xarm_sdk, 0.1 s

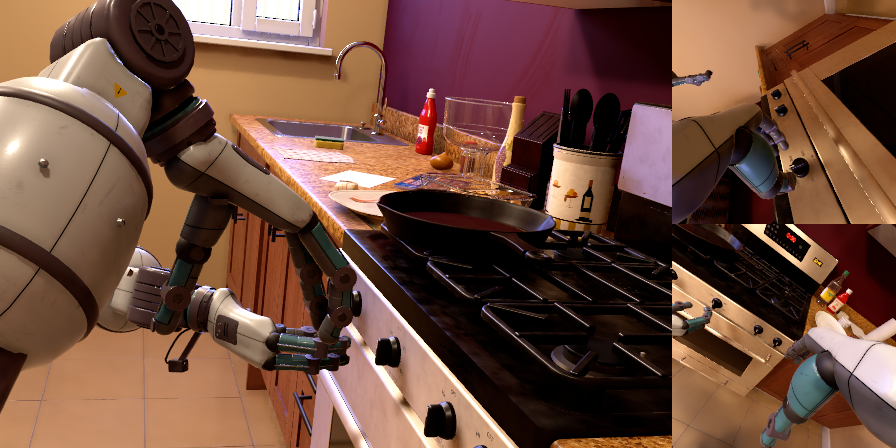R 626 -299 1010, 0 0 -100, 100 0 0, 119, tips 21 -13 152, 30 130 154, 6 130 155. L 796 28 843, 99 9 -8, -10 99 -8, 41, tips 21 -28 153, 30 -89 155, 6 -89 154. Camera 521 -939 1254, 26 94 -23, 96 -24 10
right.set_servo_cartesian([625.7, -299.5, 1009.6, 180.0, 0.1, 90.0])
right.set_gripper_position(850)
right.move_thumb(21.3, -13.4, 151.9)
right.move_index(30.0, 129.5, 153.6)
right.move_middle(5.7, 130.2, 154.5)
left.set_servo_cartesian([796.3, 28.1, 842.9, -135.0, 83.3, -129.8])
left.set_gripper_position(292)
left.move_thumb(21.4, -27.7, 152.8)
left.move_index(29.7, -88.8, 154.7)
left.move_middle(6.0, -89.1, 154.3)

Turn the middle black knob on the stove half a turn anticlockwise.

right.set_servo_cartesian([625.6, -299.4, 1009.7, 180.0, 0.0, 90.0])
left.set_servo_cartesian([805.7, 21.5, 839.2, -125.0, 88.8, -124.2])
left.set_gripper_position(295)
left.move_thumb(21.6, -27.9, 153.1)
left.move_index(29.7, -88.2, 153.9)
left.move_middle(6.0, -89.2, 154.3)
